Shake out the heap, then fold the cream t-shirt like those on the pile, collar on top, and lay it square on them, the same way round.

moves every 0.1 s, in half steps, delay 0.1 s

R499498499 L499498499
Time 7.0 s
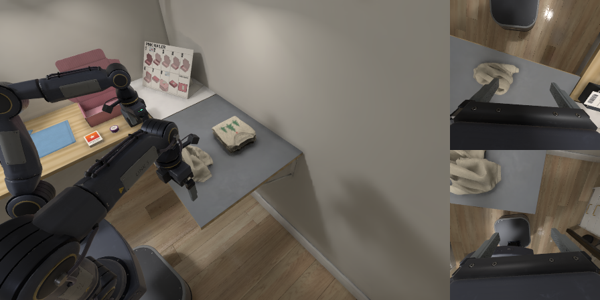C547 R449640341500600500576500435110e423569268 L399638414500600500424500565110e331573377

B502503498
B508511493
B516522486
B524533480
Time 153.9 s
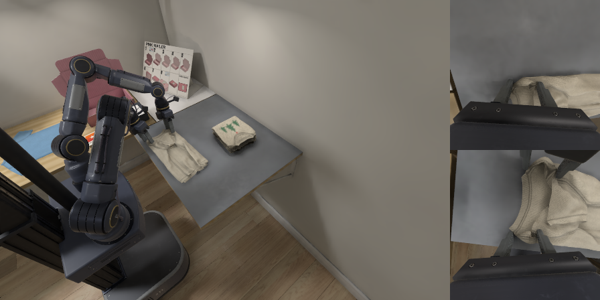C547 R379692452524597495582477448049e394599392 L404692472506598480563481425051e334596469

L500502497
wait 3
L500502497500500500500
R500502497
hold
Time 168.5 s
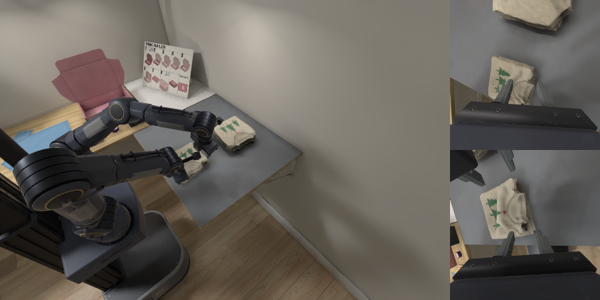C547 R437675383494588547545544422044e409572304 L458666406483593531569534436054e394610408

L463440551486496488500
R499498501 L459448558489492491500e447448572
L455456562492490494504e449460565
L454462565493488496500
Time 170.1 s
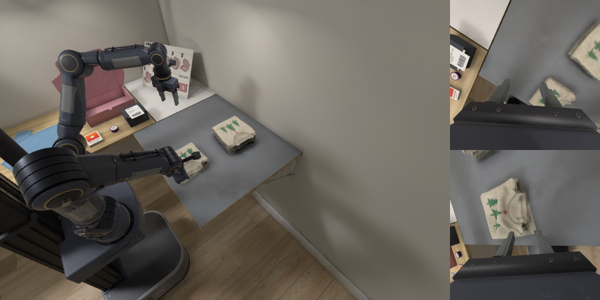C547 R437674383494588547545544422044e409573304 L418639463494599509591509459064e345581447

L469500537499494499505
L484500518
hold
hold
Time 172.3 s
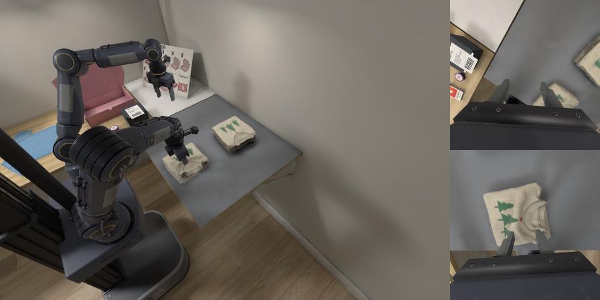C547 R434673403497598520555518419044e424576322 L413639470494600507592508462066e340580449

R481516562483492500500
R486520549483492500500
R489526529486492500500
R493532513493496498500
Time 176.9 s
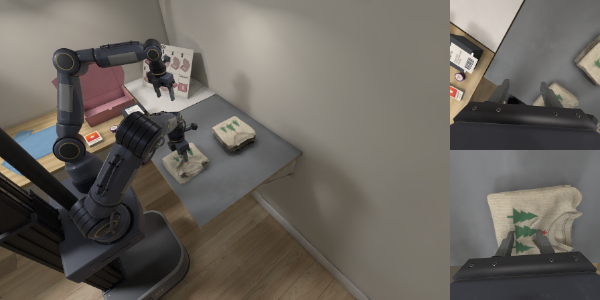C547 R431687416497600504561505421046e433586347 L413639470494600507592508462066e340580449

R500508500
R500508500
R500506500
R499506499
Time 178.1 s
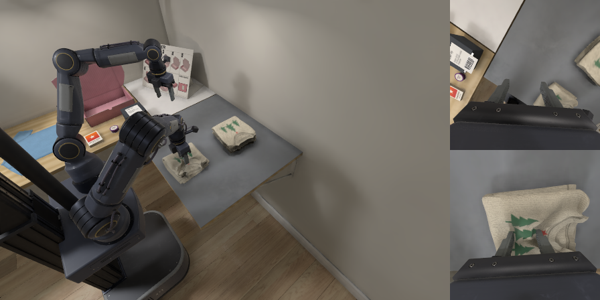C547 R431691416497600504561505421046e434588349 L413639470494600507592508462066e340580449

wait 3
R503500497
R507500493
R516500488
R523500481
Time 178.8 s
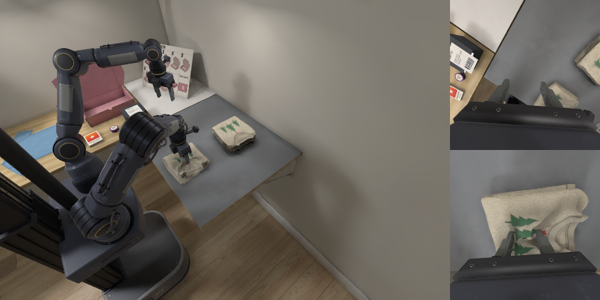C547 R432691415497600504561505421046e434588348 L413639470494600507592508462066e340580449

R529502475
R535502473
R536502471
R539502471
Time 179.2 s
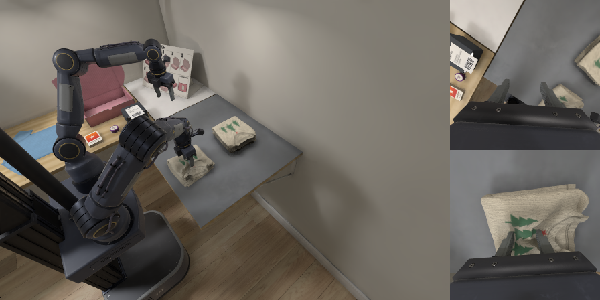C547 R438691411497600504561505421046e436588344 L413639470494600507592508462066e340580449

R538502470
R536502471
R536504471
R539502471
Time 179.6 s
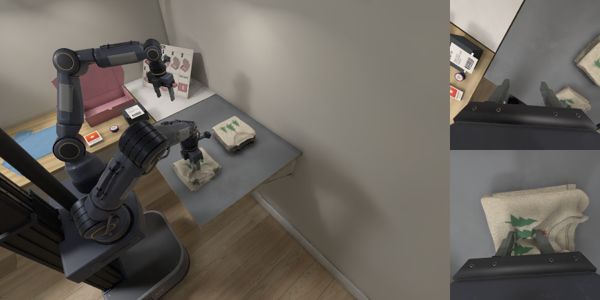C547 R446691405497600504561505421046e437588339 L413639470494600507592508462066e340580449

R539502471
R538504470
R536502471
R538502470
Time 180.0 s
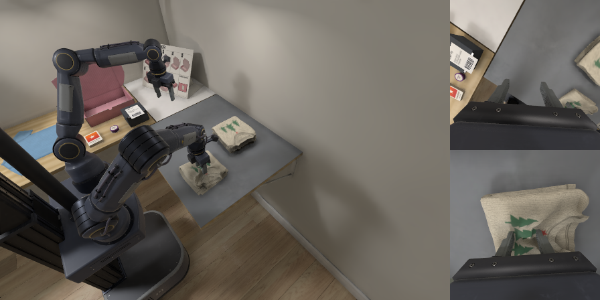C547 R454691399497600504561505421046e438588335 L413639470494600507592508462066e340580449

R538504470
R538502470
R539502471
R539504471
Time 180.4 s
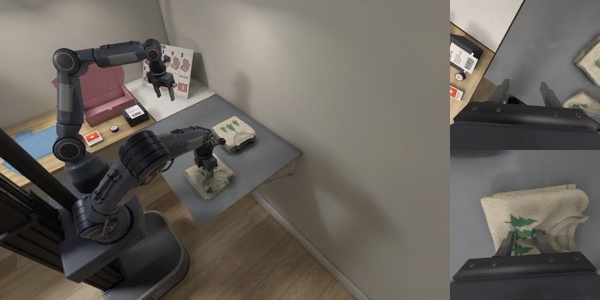C547 R462691394497600504561505421046e440589331 L413639470494600507592508462066e340580449

R539504471
R538502470
R538502470
R538504470
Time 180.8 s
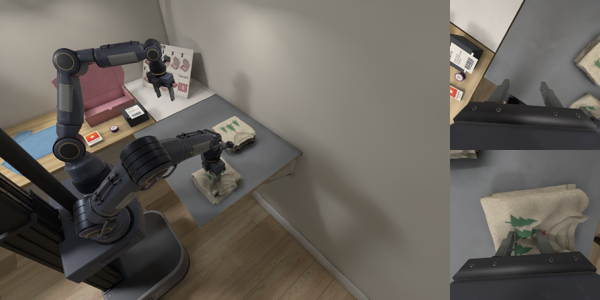C547 R470691388497600504561505421046e441590328 L413639470494600507592508462066e340580449

R536504471
R536502471
R539504471
R539504471
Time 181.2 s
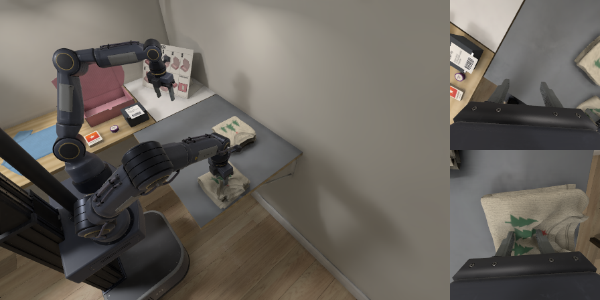C547 R478691383497600504561505421046e442591325 L413639470494600507592508462066e340580449

R536504471
R538504470
R536504471
R535504473
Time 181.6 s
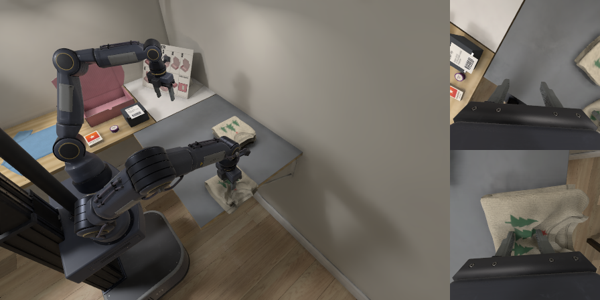C547 R486691377497600504561505421046e444593322 L413639470494600507592508462066e340580449

R527502477
R522504482
R514504489
hold
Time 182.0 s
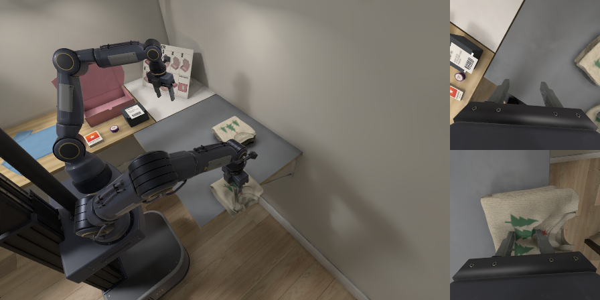C547 R491691373497600504561505421046e445595321 L413639470494600507592508462066e340580449

hold
hold
hold
hold
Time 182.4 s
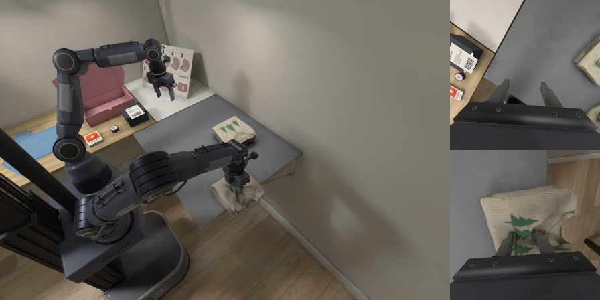C547 R492691373497600504561505421046e445595321 L413639470494600507592508462066e340580449

hold
hold
hold
hold
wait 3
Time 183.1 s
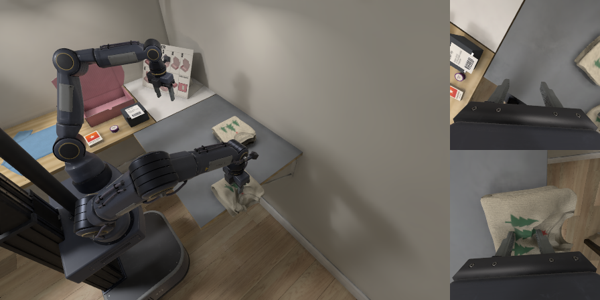C547 R492691373497600504561505421046e445595321 L413639470494600507592508462066e340580449

hold
hold
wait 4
R499490499
R497474497501500501505
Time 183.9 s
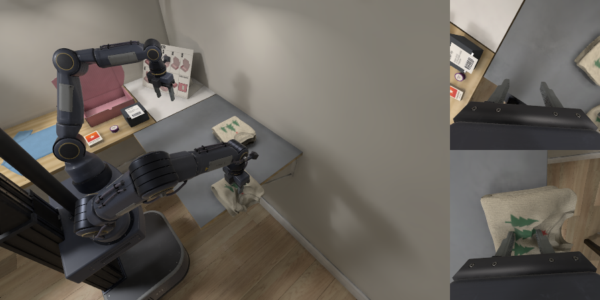C547 R492691373497600504561505421046e445595321 L413639470494600507592508462066e340580449

R499454499504502502500
R494440500504504502512
R483432497508510506500
R469432496514516509522
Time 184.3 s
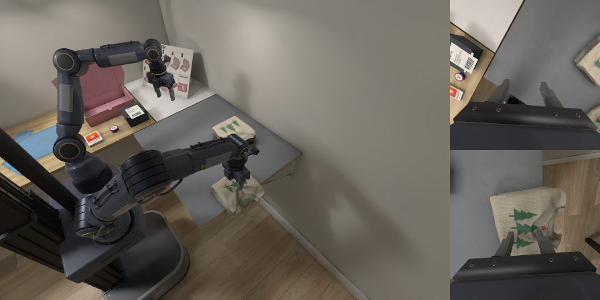C547 R491682372496600506559507420054e443592319 L413639470494600507592508462066e340580449

R455434490518520510500
R441438487518518510510
R438448484518518510500
R438454484519518512510
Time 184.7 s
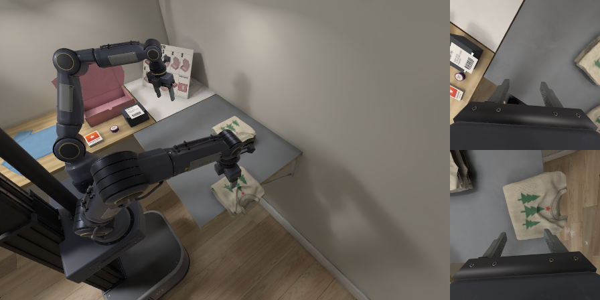C547 R482669370491598520547522414079e433584312 L413639470494600507592508462066e340580449

R440460486522518512500
R439462489527518511510
R435466490527516511500
R432468490525516509507
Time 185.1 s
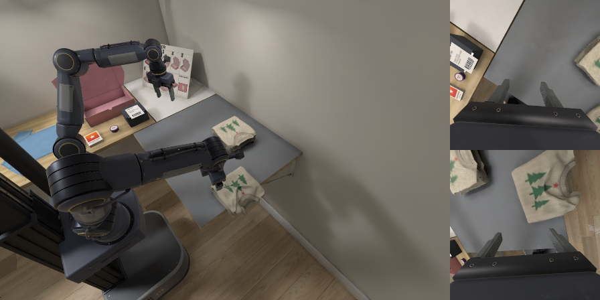C547 R470661367487592537533539414099e420577304 L413639470494600507592508462066e340580449

R432474490525514509500
R438480490522514509504
R451488489515510507500
R463490491511506503500
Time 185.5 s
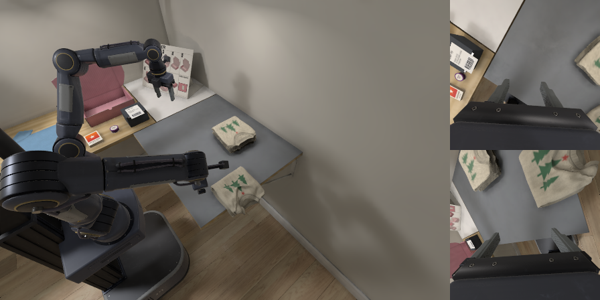C547 R457656365487584553521555419110e404571302 L413639470494600507592508462066e340580449

R480496497507502502500
R493498498
hold
hold
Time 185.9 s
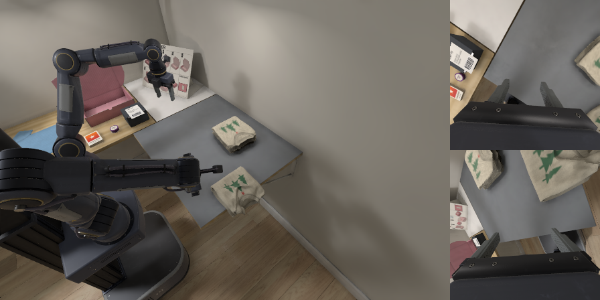C547 R453655364487581557520558421110e399570302 L413639470494600507592508462066e340580449

hold
B501495500
B503487500
R500500497 B505477500
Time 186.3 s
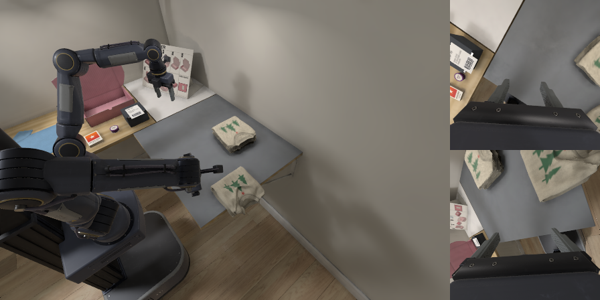C547 R454655364487581557520558421110e399570302 L414639470494600507592508462066e340580449

B506468499
B508459499
B510452500
B512443500
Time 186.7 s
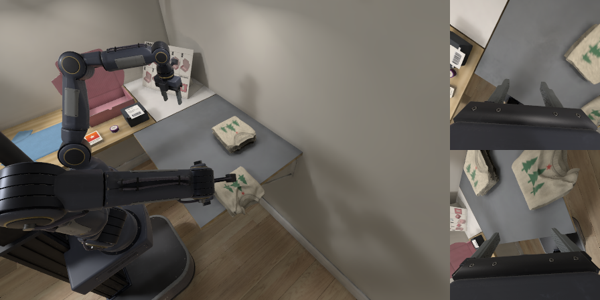C547 R465655354487581557520558421110e409570293 L425639460495600507592508462066e350580440

B512439499
B513434499
B514431499
B514430499
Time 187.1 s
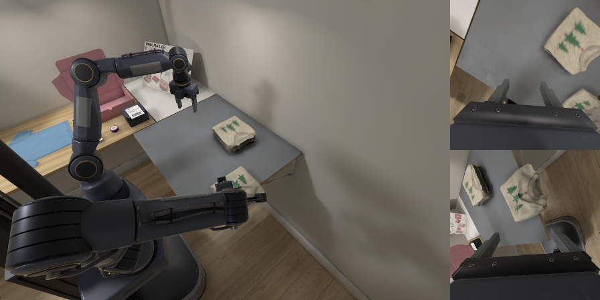C547 R485655336487581557519558421110e428570276 L445639442494600507592508462066e369580424

B514431499
B514431499
B514432499
B512437499
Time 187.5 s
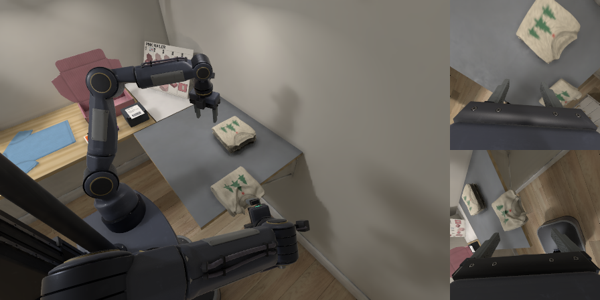C547 R508655316487581557519558421110e450570257 L468639422494600507592508461066e392580404

B512442499
B510449499
B509457500
B507464500
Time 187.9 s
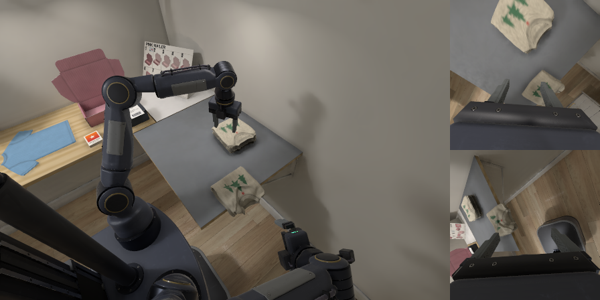C547 R525655300487581557519558421110e468570240 L486639407494600507592508461066e411580388

B506473500
B503484500
B501493500
hold
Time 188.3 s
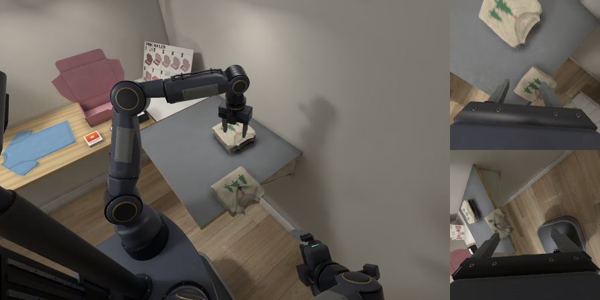C547 R533655293487581557519558421110e478570232 L494639400494600507592508461066e420580380

hold
hold
hold
L506498489503506503505
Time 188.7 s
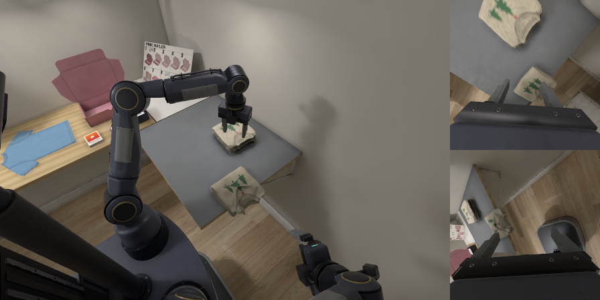C547 R533655294487581557519558421110e478570232 L494639400494600507592508461066e420580379

R497498500 L513500476504512507506
L524504461507518510500
L530508453507524513511
L535512444508528514500
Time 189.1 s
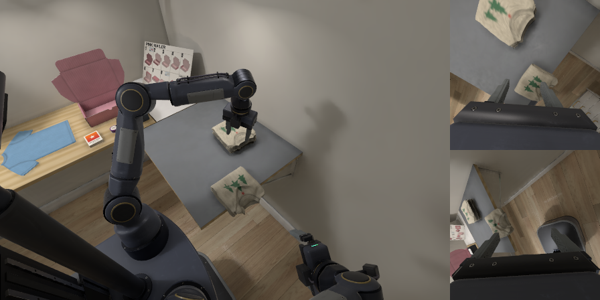C547 R533655294487581557519558421110e478570232 L497639394490599511587514453070e424581378

L537518443509530516506
L537520440509530516500
L538522439509532516504
L535524442509532516500
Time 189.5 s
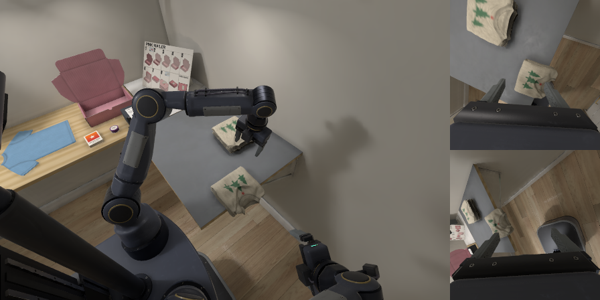C547 R533655294487581557519558421110e478570232 L505643383482596520573527437087e436584374

L535528442511530517506
L535530442517524517500
L537534440524518519505
L538538436529512519500
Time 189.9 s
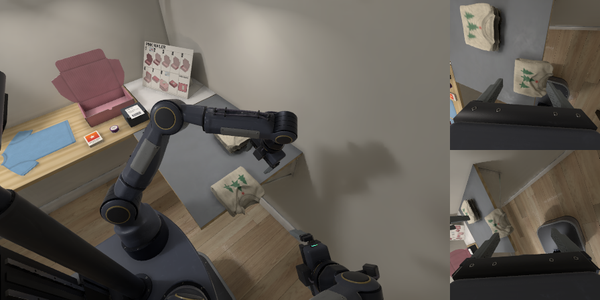C547 R533655294487581557519558421110e478570232 L513649371475591534555542428098e449589366

L541542433529510519505
L538544436528508518500e573558403
L534548440531508518506e565566397
L528554451531510518500e555572398
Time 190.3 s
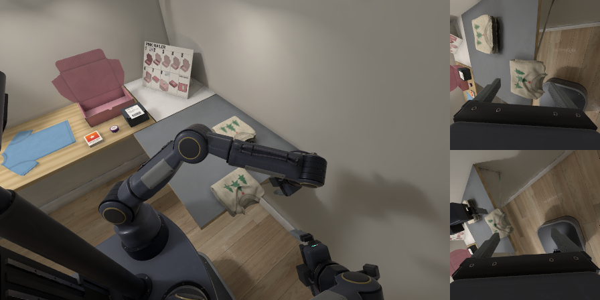C547 R533655294487581557519558421110e478569232 L522658357465577553543563435108e466599349

L519558468529510519500e545576416
L510562485528508518500
L502554496524504513500
L497532503514502506500
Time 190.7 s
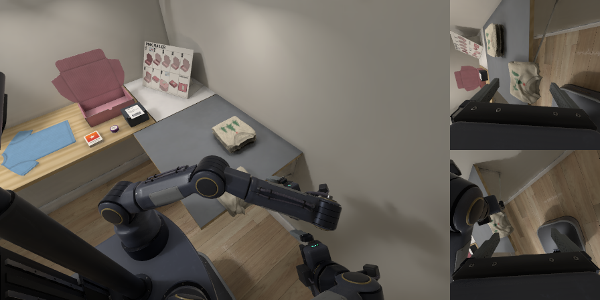C547 R533655293487581557519558421110e478569232 L526670351460560569529580448109e476614332

hold
L497498500500500500500
hold
hold
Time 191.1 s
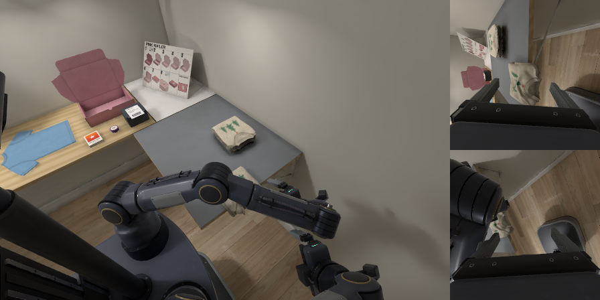C547 R533655294487581557519558421110e478569232 L526673351459556572528583451109e477619329

R490506493503500500500
R481516485507502502500
R471526478513504502500 L497500500503502500500
R465532475516504502500
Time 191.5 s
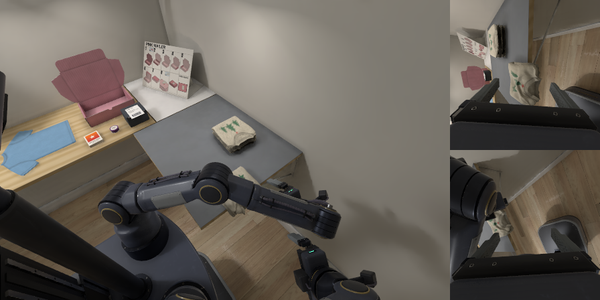C547 R530658292487579560518561423110e477569232 L526673351459556572527583451109e478619329

R460538475517504503500 L496502501501502501500
R457542480520504503500 L494502503501502501500e497498491
R458544488520504503500 L494504503503504500500e498494486
R461546493521504505500 L496504501503504500500e498496486
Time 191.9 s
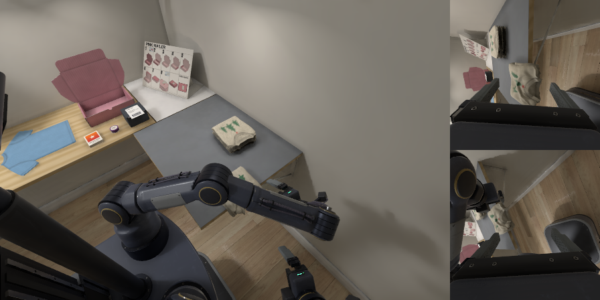C547 R523666287487570570514571431110e476569232 L526674351460554574526584452109e477619328

R469544502518502505500 L496504501504502502500
R473544509520502503500 L496508504506502503500
R474542516520500503500 L490518510510500505500
R471542522521500505500 L483532514514500506500
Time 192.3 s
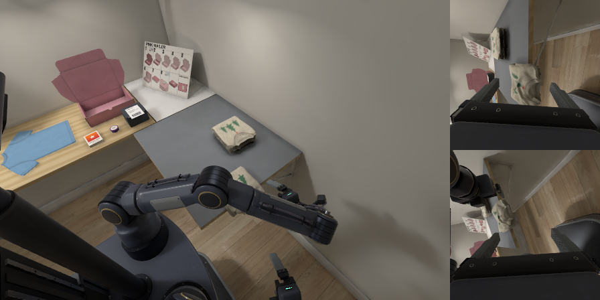C547 R517676288487559580510581442110e485572229 L526675352460551576524586455109e477619326

R470542526520498503500 L480546516515500507500
R467542526521498502500 L480558519515500507500
R464538526520498503500 L481564524513500507500
R467534523517500503500 L482562522511500506500
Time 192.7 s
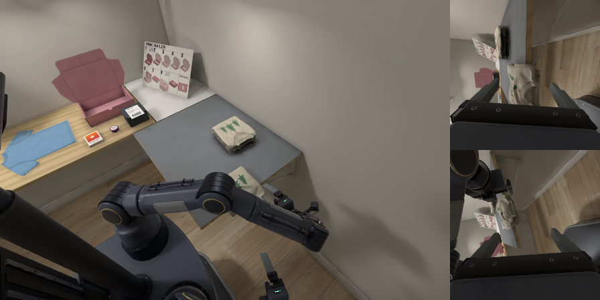C547 R511684293484546588509589455110e501582223 L522686356458540581519592464109e479625325

R473526521513500502500 L485550517510500505500
R481516512508500500500 L490532510
R489508505 L491518505
R494502503 L494506503500500500500
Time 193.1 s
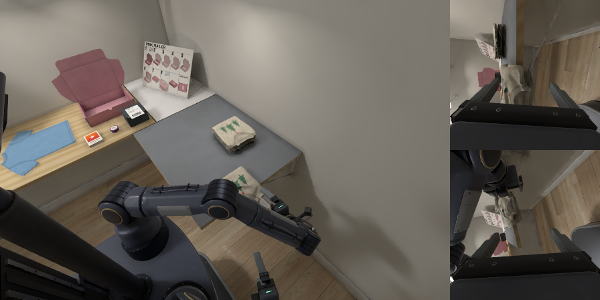C547 R506690296483538591507593463110e511593218 L520695359457534583516594470109e481632325

R499498501500500500500
hold
R497498500
L496498507501500501500
L490498515504500502500
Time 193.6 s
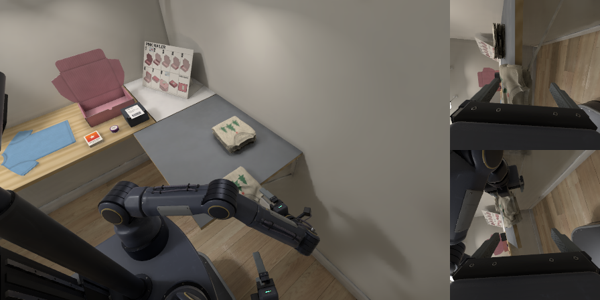C547 R506690296483537591507593463110e512594218 L520696359456534583516594470109e481633325

L484498524506498503500
L481498529506498503500e499494496
L479500533507498504500
L479500531508498503500
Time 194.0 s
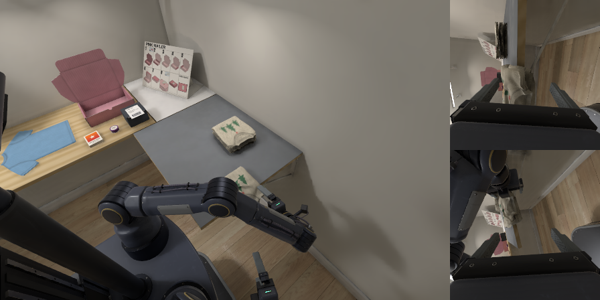C547 R506690296483537591507593463110e511594218 L517696363455531584514595473109e481632326

L484502526
L490500518503500500500
L494498508
L497498503501500501500
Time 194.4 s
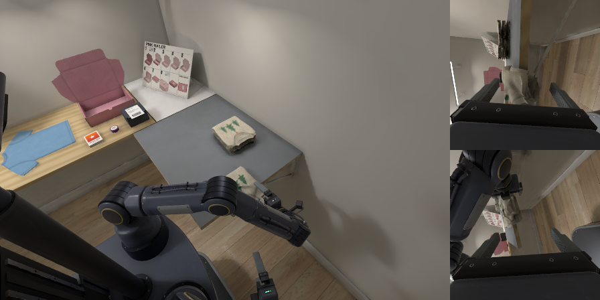C547 R506690296483537591507593463110e511594218 L514696368454527585513596477109e481631327

L497498500
hold
hold
L496500504
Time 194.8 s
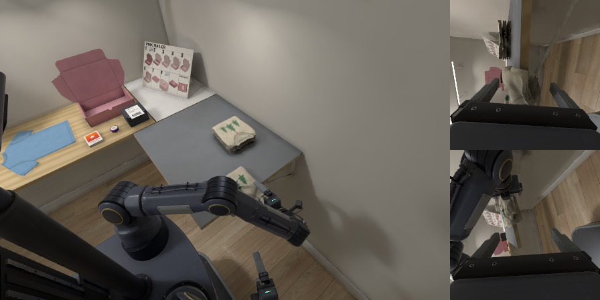C547 R506690296483537591507593463110e511594218 L514696369454526585512597477109e481631327

L494500508
L491498511
L490498510
L491500508
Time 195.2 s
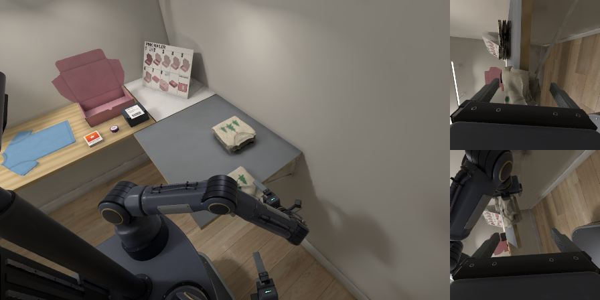C547 R506690296483537591507593463110e511594218 L513696370454526585512597477109e481631328

L493500510500498500500
L491498511
L491498511
L493498510
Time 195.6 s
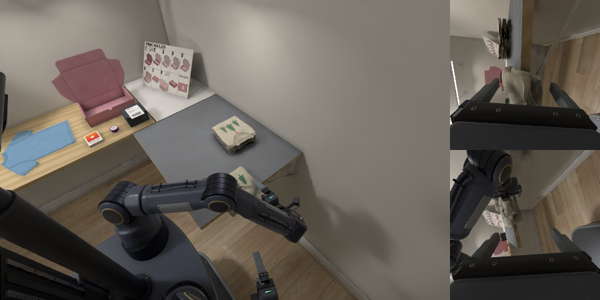C547 R506690296483537591507593463110e511594218 L512696372453526584512597478109e481630329

L494498508
L494498508501500499500
L491500508
L491500508
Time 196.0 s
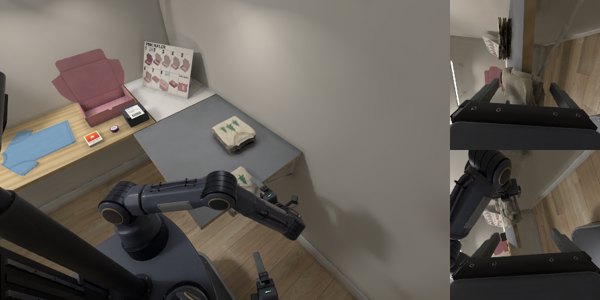C547 R506690296483537591507593463110e511594218 L511696374453525585512597478109e481629330

L491498508501500501500
L493498510
L491500508500498500500
L491498511
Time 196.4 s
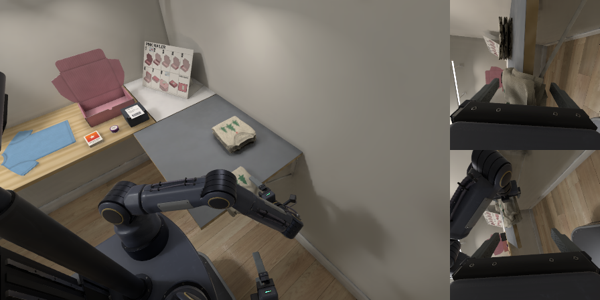C547 R506690296483537591507593463110e511594218 L510696375453524585512597479109e480628331

L491498511
L493498510
L494500508
L494500506
